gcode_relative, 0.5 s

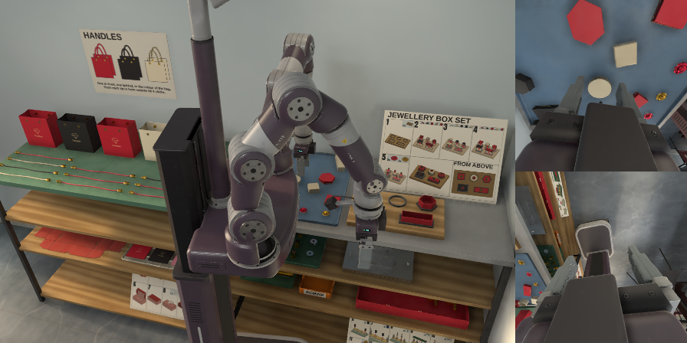R 329 -117 251, 0 0 -100, 0 -100 0, 94. L 132 496 74, 0 -1 -100, -18 -98 1, 59. Base. Camera 246 -1033 1122, -15 81 -57, 99 15 -6

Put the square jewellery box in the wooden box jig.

T1 G91 G1 X-0.3 Y-0.1 Z0.1
T2 G91 G1 X-101.2 Y40.7 Z-1.4
